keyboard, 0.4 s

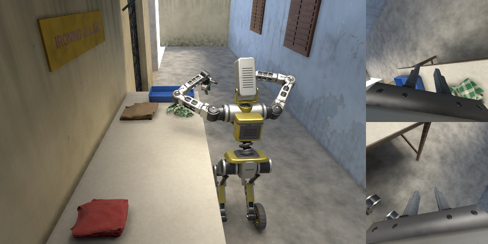R 493 723 2020, -19 84 52, 47 -39 79, 36. L 209 724 2009, 19 83 52, -48 54 -69, 36. Base. Camera 923, 0 45 89, 100 1 0

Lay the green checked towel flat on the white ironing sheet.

B 41 0 0.0
